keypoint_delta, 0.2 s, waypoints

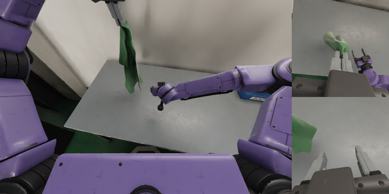R 73 489 377, -11 72 69, 99 4 11, 67. L -89 142 414, 11 93 35, 97 -3 -23, 5. Base. Head 0 57. Camera 1453, 0 84 54, 100 0 0

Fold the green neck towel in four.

R473525481501466529492465530 L501500501504500499495500501 B500500500
